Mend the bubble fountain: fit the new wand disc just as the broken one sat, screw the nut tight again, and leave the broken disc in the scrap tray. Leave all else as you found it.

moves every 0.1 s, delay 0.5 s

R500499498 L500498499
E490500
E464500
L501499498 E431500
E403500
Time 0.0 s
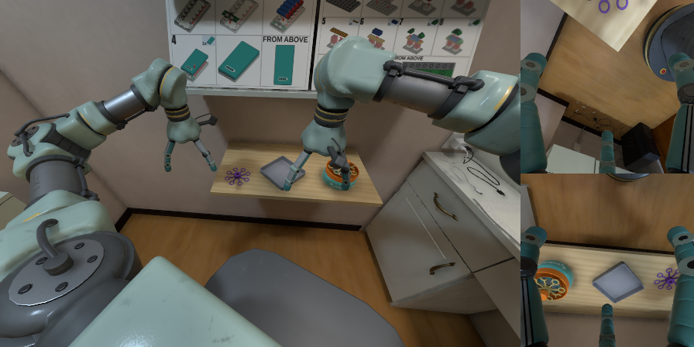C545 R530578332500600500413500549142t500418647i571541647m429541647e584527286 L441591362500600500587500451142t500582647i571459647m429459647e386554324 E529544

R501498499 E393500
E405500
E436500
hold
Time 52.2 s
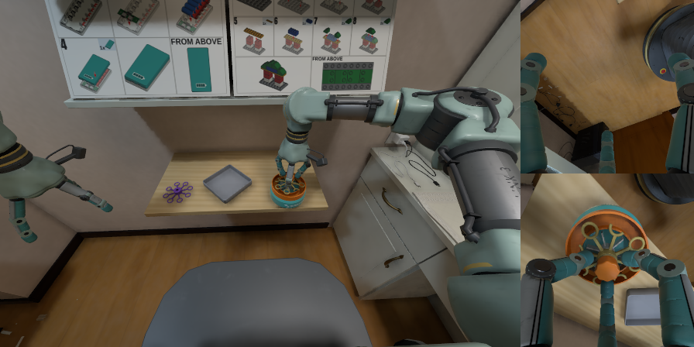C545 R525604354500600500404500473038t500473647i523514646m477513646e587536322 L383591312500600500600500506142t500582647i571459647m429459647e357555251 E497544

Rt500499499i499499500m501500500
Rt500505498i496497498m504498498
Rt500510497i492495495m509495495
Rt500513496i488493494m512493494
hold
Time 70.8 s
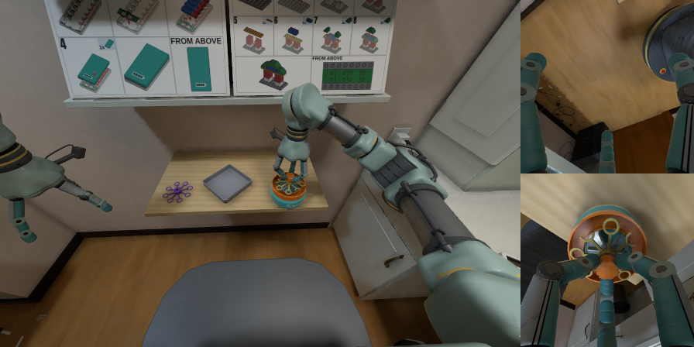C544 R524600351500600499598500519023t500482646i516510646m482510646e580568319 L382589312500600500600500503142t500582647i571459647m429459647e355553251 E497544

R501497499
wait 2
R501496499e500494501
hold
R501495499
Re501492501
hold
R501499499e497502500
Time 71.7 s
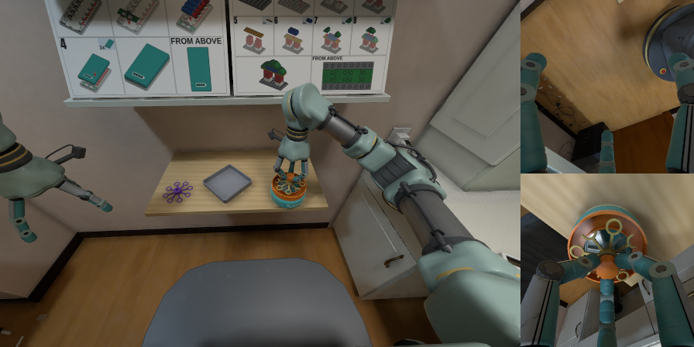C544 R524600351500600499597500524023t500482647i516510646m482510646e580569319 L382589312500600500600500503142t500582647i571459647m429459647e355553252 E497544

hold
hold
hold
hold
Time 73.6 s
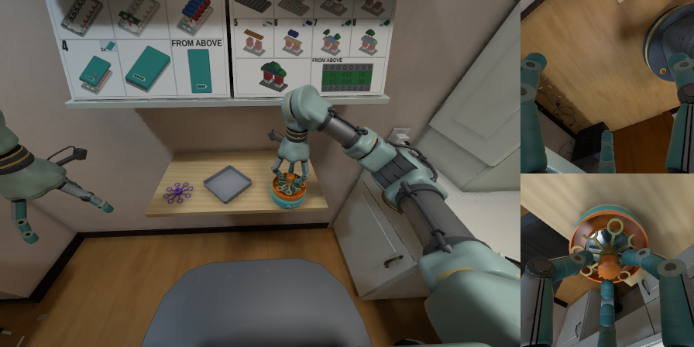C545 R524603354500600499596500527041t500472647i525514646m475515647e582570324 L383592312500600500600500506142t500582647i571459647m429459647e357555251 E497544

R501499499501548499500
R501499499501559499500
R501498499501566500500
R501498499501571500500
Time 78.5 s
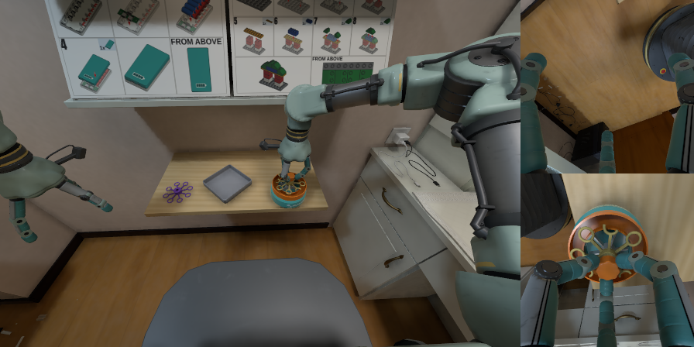C545 R525602354501600499550501587024t500481645i517510646m481510646e581520319 L383591313500600500600500506142t500582647i571459647m429459647e357555251 E497544

R500498499499427501500
R500498499500427501500
R500499499500427501500
R500499499500426501500
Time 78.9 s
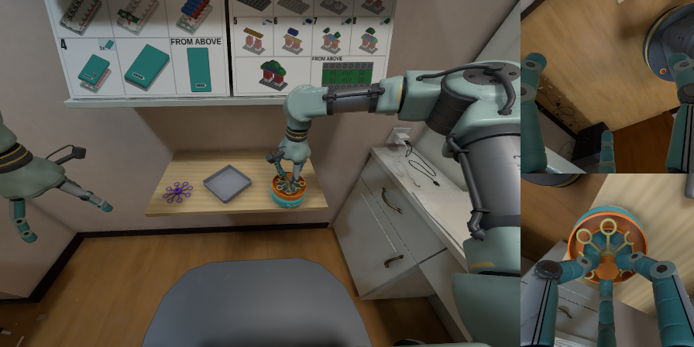C545 R525602354501600499478501598023t500481645i516510646m481509646e584528320 L383591313500600500600500506142t500582647i571459647m429459647e357555251 E497544

R499499499500426501500e499529504
R499498498499426501500 Le501501503
R499498498499427500500
R499498498499427501500
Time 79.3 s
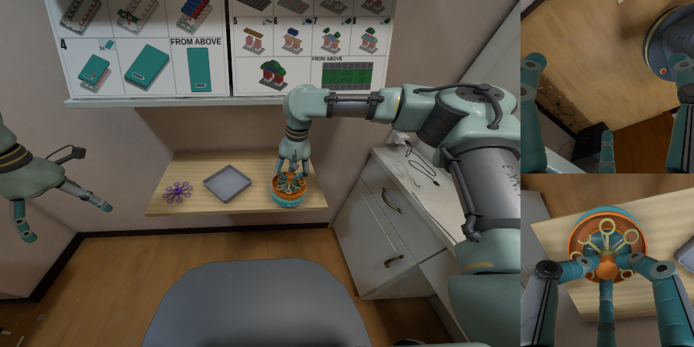C545 R525602354501600499416501555023t500481645i517509646m481509646e586536322 L383591312500600500600500506142t500582647i571459647m429459647e357555251 E497544

R499498498500427501500e496529503
R500498498500426501500 Le501500503
R500498499500426501500
R499498499499426501500
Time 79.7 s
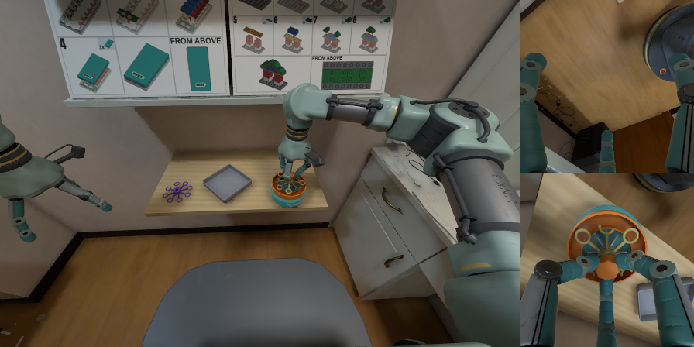C544 R525600351501600500402501482023t500481646i517509646m482509646e586541318 L382589312500600500600500503142t500582647i571459647m429459647e354553252 E497544

R500498499499427501500
R500498498500427501500e491527502
R500498498500427501500i481491489m518492490
R500498498500426501500e494515501
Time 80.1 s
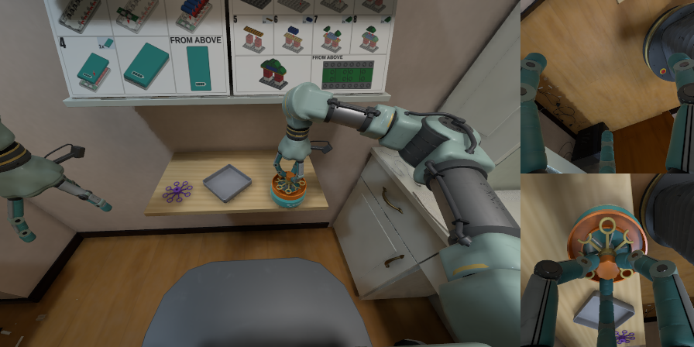C544 R525599351501600499442500419023t500481645i517509646m482509646e586549319 L382589312500600500600500503142t500582647i571459647m429459647e355553252 E497544

R501498498500426500500e495507501
R501498498500426500500e497501501
R501498499500428500500e497502501
R501498499499432501500
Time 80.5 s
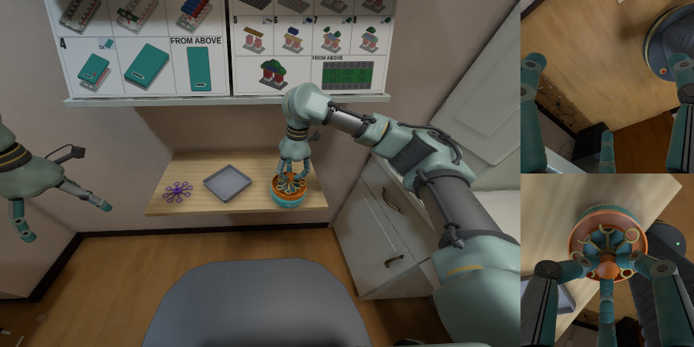C544 R524600351500600499515499401023t500481645i518509646m482509646e585557319 L382589312500600500600500503142t500582647i571459647m429459647e354553251 E497544

R501498499499439501500
R501498499499450501500
R501498499500462500500
R501498499500476500500
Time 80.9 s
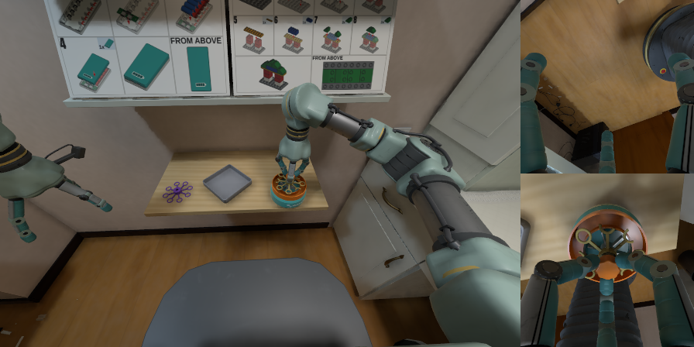C544 R524600351501600499580499441023t500481645i517509646m482509646e584560319 L382589312500600500600500503142t500582647i571459647m429459647e355553251 E497544

hold
hold
hold
hold
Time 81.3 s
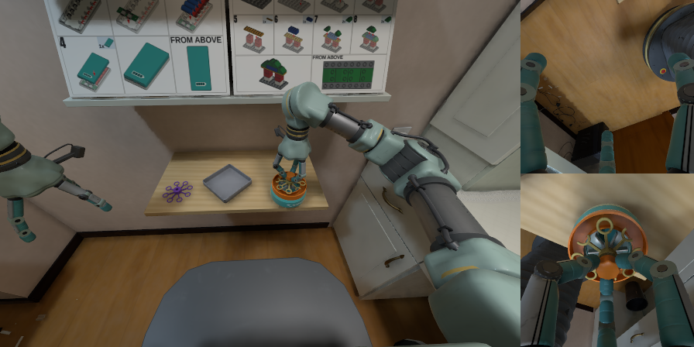C544 R524599351500600499600500504023t500482645i517510646m482509646e583562319 L382589312500600500600500503142t500582647i571459647m429459647e355553251 E497544

hold
Rt500507497i490495496m510496496
Rt500501500i499500500m501500500
Rt500498500i501501500m499501500
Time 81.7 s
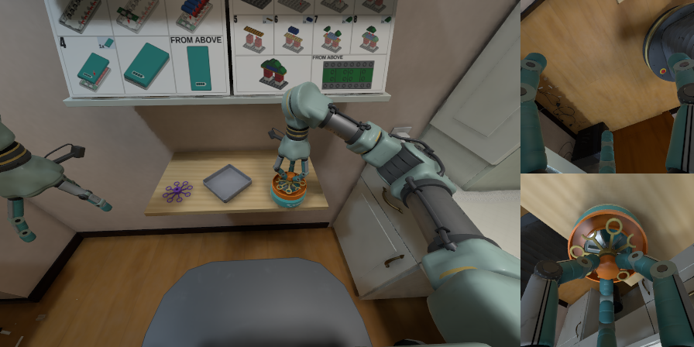C544 R524599351501600499597500524023t500482645i517510646m482509646e582564319 L382589312500600500600500503142t500582647i571459647m429459647e355553252 E497544

Rt500497500i502501500m498501500
Rt500496499i503502499m497502499
Rt500494500i505503500m495503500
Rt500494500i505503500m496503500
Rt500495501
hold
Ri501501501
R501498499500504500500m500501500
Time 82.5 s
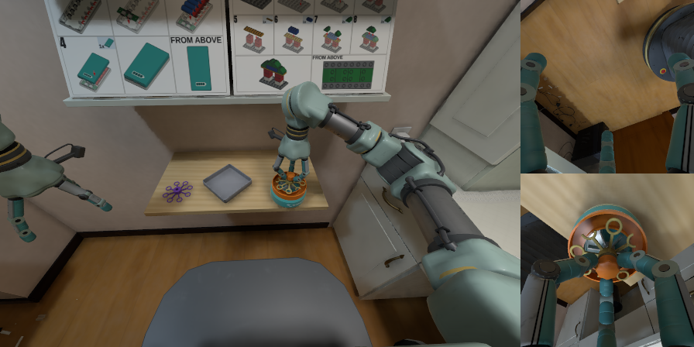C544 R524599351501600499597500525029t500478646i519511646m479511646e582564319 L382589312500600500600500503142t500582647i571459647m429459647e355553252 E497544

R501498498500511500500
R501497498501523500500t500499500
R501497498501536500500
R501497499501549500500
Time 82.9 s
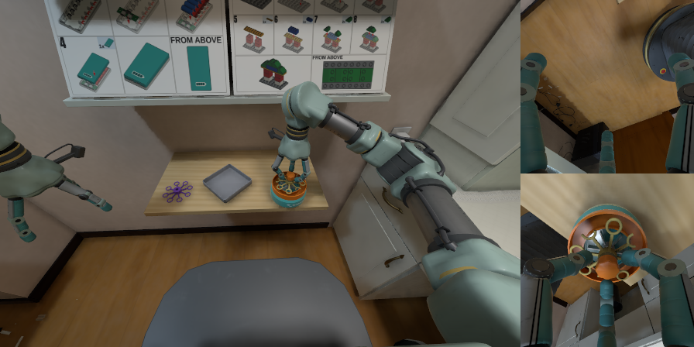C544 R524599351501600499597500525040t500472646i524514646m475514646e582564319 L382589312500600500600500503142t500582647i571459647m429459647e355553252 E497544

R501499499500559500500
R501499499500566500500
R501499499500570500500e504479500
R501498499501572499500
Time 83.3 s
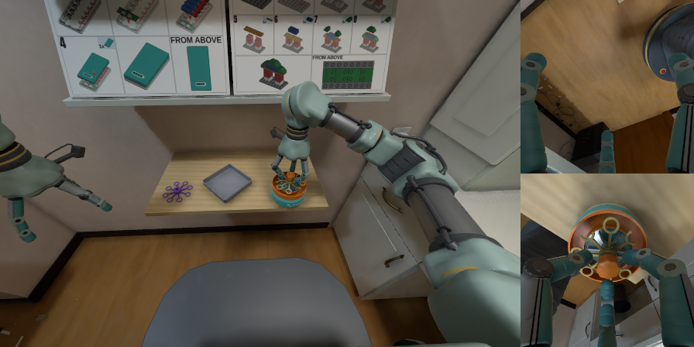C544 R524599351501600499599499511041t500471646i525515647m475514646e582563319 L382589312500600500600500503142t500582647i571459647m429459647e355553252 E497544

R501499499501573499500
R501498499501574499500
R501499499501574500500
R501498499501573500500
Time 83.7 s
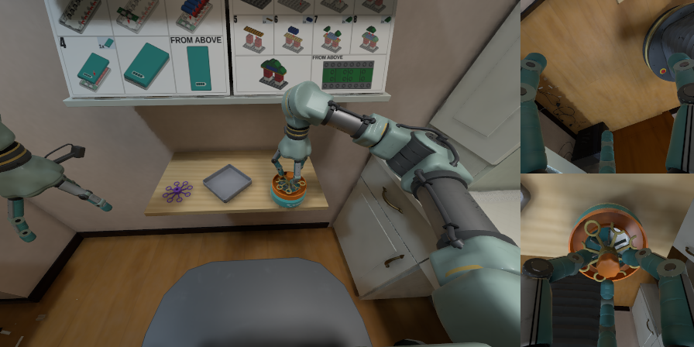C544 R524599351500600499583499444041t500471646i525515647m475514646e585555319 L382589312500600500600500503142t500582647i571459647m429459647e355553252 E497544

R501499499501573500500
R501498499500573500500
R501499499500573500500
R501498499500573500500e497479499
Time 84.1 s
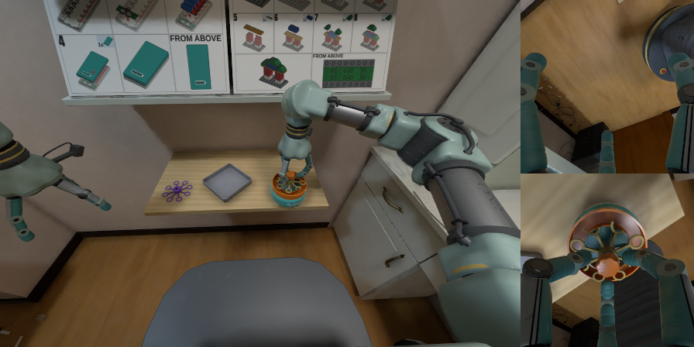C544 R524598351501600499529499404041t500471646i525515647m475514646e586548319 L382588312500600500600500503142t500582647i571459647m429459647e355552252 E497544

R501499499500573499500
R501498499501573499500
R501499499501573499500
R501499499501574500500
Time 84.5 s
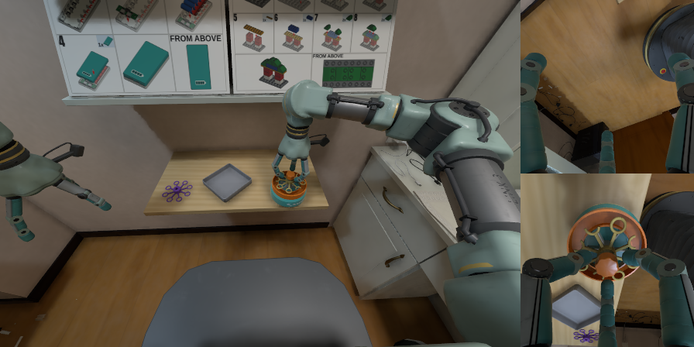C544 R524598351501600499454500411041t500471646i525515647m475514646e586540318 L382588312500600500600500503142t500582647i571459647m429459647e355552252 E497544

R502498499501574500500
R502498499500574500500
R502498499500573500500
R501499499500573500500
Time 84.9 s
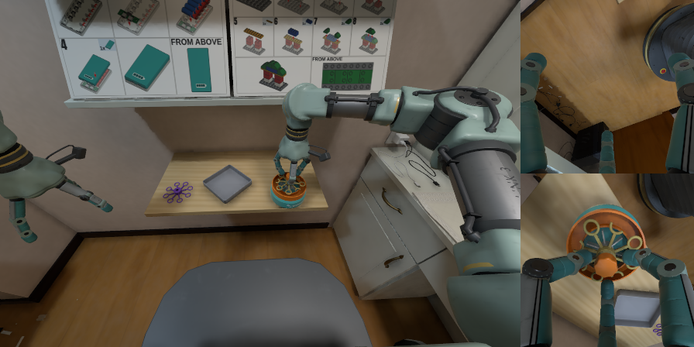C545 R524601354501600499406501467041t500471646i525515647m475514646e586536322 L383591312500600500600500506142t500582647i571459647m429459647e357555251 E497544

R501499499501573499500
R501499499501573499500
R501498499501573499500e488482497
R502498499501573500500e493491498
